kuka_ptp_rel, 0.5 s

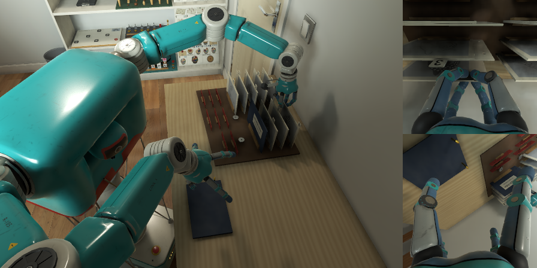R joints 107 46 -88 120 74 -48 61, 424 15 962, 34 49 -80, 58 56 59, 126, tips 0 -73 123, 94 0 111, 0 72 123, -94 0 110. L joints 91 68 -98 65 105 -71 -3, 582 475 881, 11 6 -99, -96 27 -9, 10, tips 0 10 124, 12 0 123, 0 -13 124, -13 0 124. Torso joints 362. Base. Camera 526 -369 1549, -22 64 -74, 94 33 0

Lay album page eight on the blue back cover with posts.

R: PTP_REL {A1 -1.68, A2 1.00, A3 1.35, A4 0.84, A5 -5.96, A6 3.70, A7 0.16}
L: PTP_REL {A1 3.47, A2 1.35, A3 -0.17, A4 0.74, A5 0.66, A6 -3.20, A7 -0.02}
L: GRIP(0.3)
L: SET_thumb({thumb_x 0.0, thumb_y -15.5, thumb_z -9.2})
L: SET_index({index_x -19.6, index_y 0.0, index_z -12.9})
L: SET_middle({middle_x 0.0, middle_y 20.4, middle_z -13.4})
L: SET_ring({ring_x 20.4, ring_y 0.0, ring_z -13.4})
